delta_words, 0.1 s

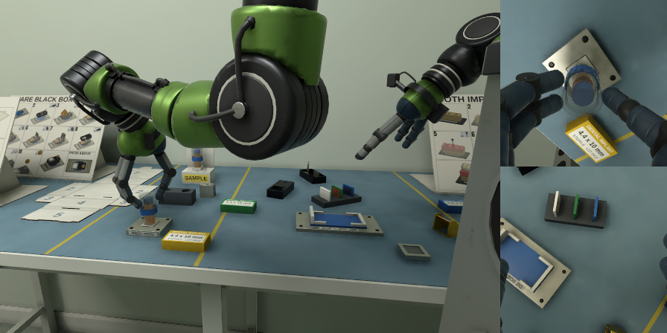R 285 115 611, -25 81 52, 83 -10 55, 126, tips 0 -75 146, 12 74 147, -12 74 147. L -208 207 558, 0 100 0, 76 0 65, 32, tips 0 24 145, 12 -25 147, -12 -25 146. Camera 279, 0 25 97, 100 0 0

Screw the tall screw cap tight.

R right 0 L right 0 ccw 25 open 5t500502500i500498500m500498500
